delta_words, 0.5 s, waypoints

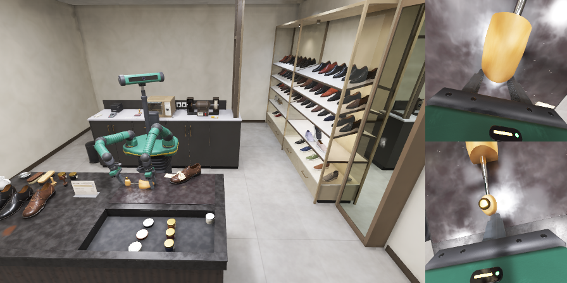R -754 1061 1445, 32 95 -1, -3 0 -100, 0. L -496 1072 1433, 13 99 -1, 3 0 100, 58. Base. Camera 2045, 0 43 91, 100 0 0

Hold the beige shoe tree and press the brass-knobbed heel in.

R right 15 tipright 2 open 1 L left 11 down 1 away 1 tipleft 1 close 4 B500500500
